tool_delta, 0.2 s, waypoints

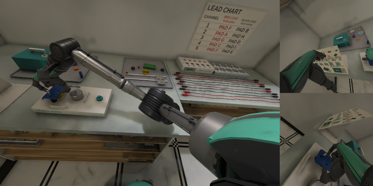R -315 338 316, -3 100 6, -100 -3 0, 33, tips 15 15 108, 15 81 113, 6 45 63, -10 42 56, -22 42 51. L -497 38 197, 0 100 -1, 50 -1 -86, 96, tips 15 12 123, 21 -106 124, 4 -106 125, -13 -107 122, -28 -104 102. Base. Head -31 33. Camera 1217, 8 69 72, 99 -11 0

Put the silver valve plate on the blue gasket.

R500500500500500500507t500494508i500503504m500499508r500499506l500498505 L500500500 B500500500
